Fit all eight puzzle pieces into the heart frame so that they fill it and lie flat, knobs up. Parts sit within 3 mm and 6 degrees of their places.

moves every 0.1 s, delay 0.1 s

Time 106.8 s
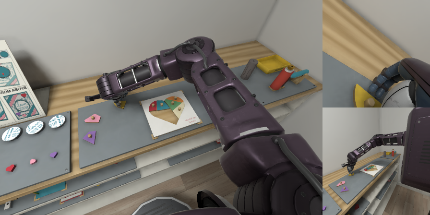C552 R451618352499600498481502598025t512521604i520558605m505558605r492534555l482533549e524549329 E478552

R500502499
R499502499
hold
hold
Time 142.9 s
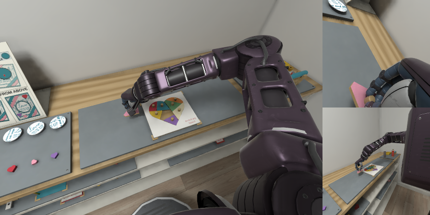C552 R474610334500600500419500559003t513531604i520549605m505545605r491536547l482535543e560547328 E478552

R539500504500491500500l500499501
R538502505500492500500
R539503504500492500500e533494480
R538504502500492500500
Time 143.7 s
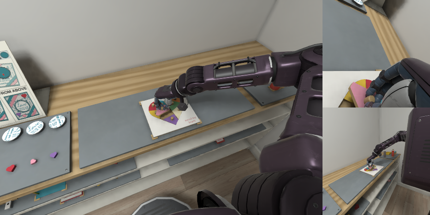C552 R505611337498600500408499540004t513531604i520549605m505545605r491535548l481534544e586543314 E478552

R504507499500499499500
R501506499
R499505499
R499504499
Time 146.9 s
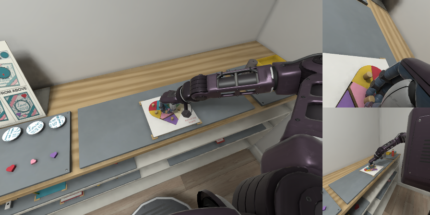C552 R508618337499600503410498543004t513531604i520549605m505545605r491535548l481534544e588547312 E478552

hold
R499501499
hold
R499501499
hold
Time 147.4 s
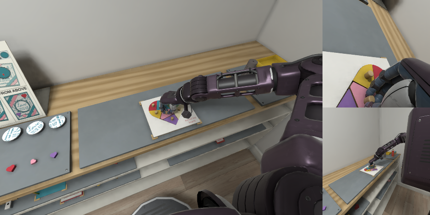C552 R508619337499600503410498543004t513531604i520549605m505545605r491535548l481534544e588548312 E478552

hold
hold
Rt500503499i499497499m500499500
Rt500499500i500499500m500499500
R499499500t500498500i500502500m500502500
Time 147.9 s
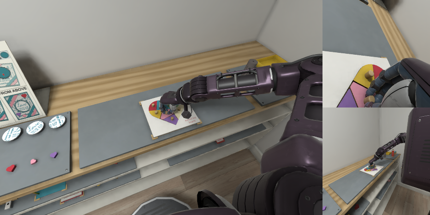C552 R508619337499600503410498543005t513530604i520549605m505545605r491535548l481534544e588548312 E478552

Rt500496500i500504500m500505500
Rt500494500i500507500m500511500r500500502l500500501
Rl500500502
Ri500502500m500505500r500499505l500500503
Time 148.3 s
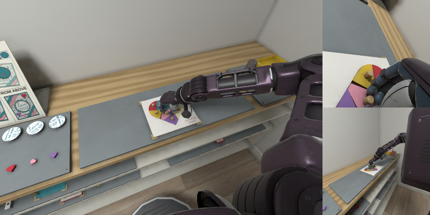C552 R508619337499600503410498543018t513525604i521556605m505554605r491535550l481534545e588548312 E478552

Rl501499504
Ri499499500r500499504l501498503
R500499499l500500501
Rl500500501
Rr500500501l500500501
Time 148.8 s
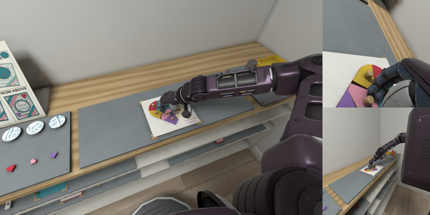C552 R508618337499600503410498543020t513523604i520555605m505555605r492534554l482533548e588548312 E478552

Rl501499502
hold
hold
R499500499
R499500498
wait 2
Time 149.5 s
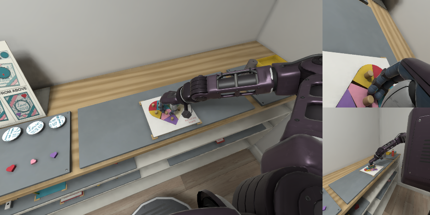C552 R508619337499600503410498543020t513523604i520555605m505555605r492534555l482532550e588548312 E478552

R499500499
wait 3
Rt500504500i500496500m500495500
hold
Ri500495500m500495500
Rt500503500i500495500m500495500
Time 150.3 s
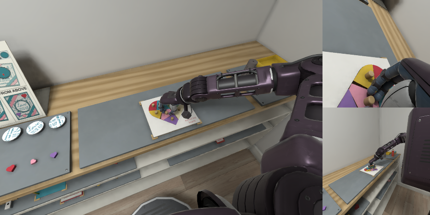C552 R508619337499600503410498543013t513526604i520552605m505551605r492534555l482532550e588548312 E478552

Rt500503500i500495500m500495500
Rt499503500i500495500m500495500
Rt499499500i500495500
Rt500503499i500498499m500498499
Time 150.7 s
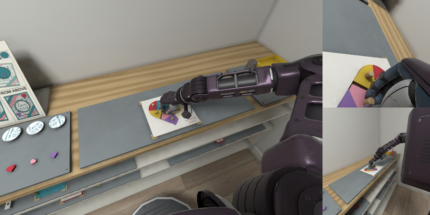C552 R508619337499600503410498543007t513528604i520548606m506547606r492534555l482532550e588548312 E478552

Rt501505499r500500498l500500498
hold
Rr500500497
Rl500501498
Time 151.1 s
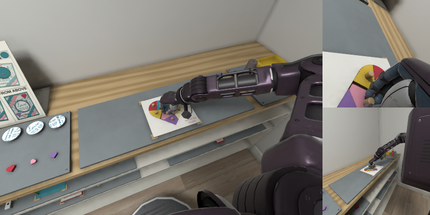C552 R508619337499600503410498543006t513528604i520547605m506546606r492534554l482533549e588548312 E478552

Rt500503499i499498499r500501498
hold
hold
hold
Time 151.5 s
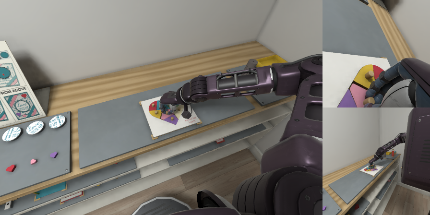C552 R508619337499600503410498543006t513529604i520548605m506547606r492535551l482534547e588548312 E478552

hold
R498500500
R498500500500501500500
hold
hold
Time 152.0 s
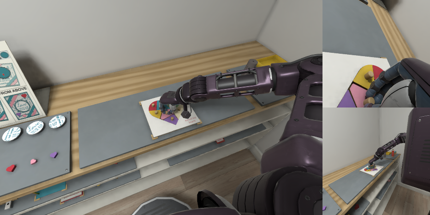C552 R507619337499600503410498544006t513528604i520548605m506547606r492535551l482534547e588548313 E478552

R498500499
hold
hold
hold
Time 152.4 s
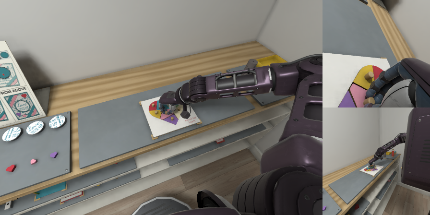C552 R507619337499600503410498544007t513527605i520548605m506547606r492535551l482534547e587548313 E478552

Rt500502500i500499500
Rt501500500i500499500m500499500
Rt500498500i500502500m500502500
Rt500496500i500505500m500505500
Rt500493500i500508500m500511500r500500501l500500501
Rt500495500i500507500m500509500r500500502
Rt500498500m500505500
Rr500500502l500500501
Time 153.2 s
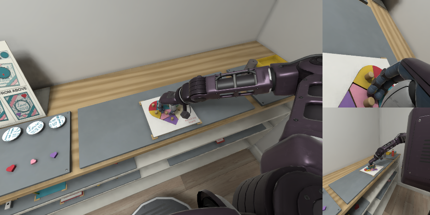C552 R507619337499600503410498544021t513522605i520555605m506556605r492535553l482534548e587548313 E478552

Rl500500501
Rl500500501
Rr500499501l500500501
hold
Rr500499501l501499501
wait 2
R500497499
R500494499
R499490499
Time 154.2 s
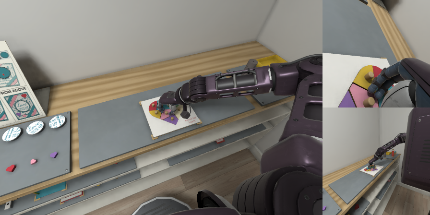C552 R507618337499600503410498544021t513522605i520556605m506556605r492533555l483533550e588548312 E478552

R499488499
R499485499
R500485499e503491497
R499489499
